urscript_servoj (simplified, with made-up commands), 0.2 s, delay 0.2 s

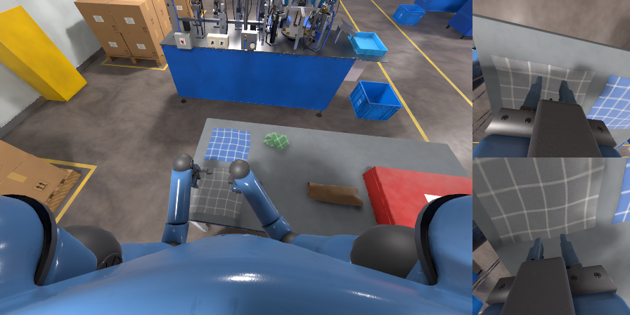R joints -35 2 111 -3 -110 -48, 387 -14 875, 7 -1 -100, 99 -14 7, 36. L joints -2 -4 116 1 -109 84, 417 202 871, 7 -1 -100, 99 -14 7, 36. Torso joints 705. Base. Head 0 58. Camera 99 1 1617, 53 0 -85, 0 -100 0
right: servoj([-0.6114, 0.0339, 1.9384, -0.0551, -1.9218, -0.8407])
right: rq_move(156)
left: servoj([-0.0374, -0.0621, 2.0310, 0.0088, -1.8994, 1.4725])
left: rq_move(156)
set_torso([0.705])
set_base([0.000, 0.000, 0.0000])
set_head([-0.0011, 1.0128])

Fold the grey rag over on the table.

right: servoj([-0.5720, 0.0281, 1.8272, -0.0075, -1.8552, -0.8696])
left: servoj([-0.0521, -0.0484, 1.9077, 0.0029, -1.8553, 1.4853])
set_base([0.000, 0.000, -0.0001])
